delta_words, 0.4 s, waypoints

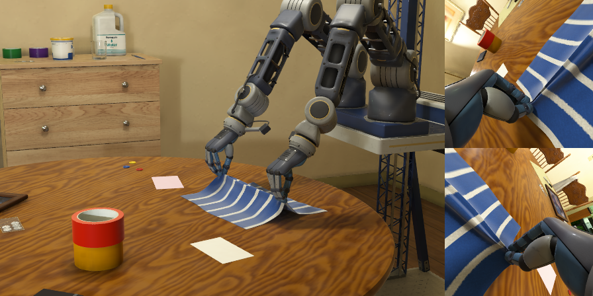R -6 455 1698, -2 100 -1, -85 -2 -53, 0, tips 12 27 104, 15 38 104, 4 36 104, -11 38 102. L 133 454 1477, -2 100 -1, 85 2 53, 0, tips 12 -26 104, 16 -37 104, 3 -36 104, -11 -39 103. Camera 509, 0 22 97, 100 0 0

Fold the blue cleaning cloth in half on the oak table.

R left 1 up 5 tipaway 0t503514496i502491496m500497498r500500500 L left 1 up 5 near 1 tipaway 0t502485495i501508496m501503499r500500500
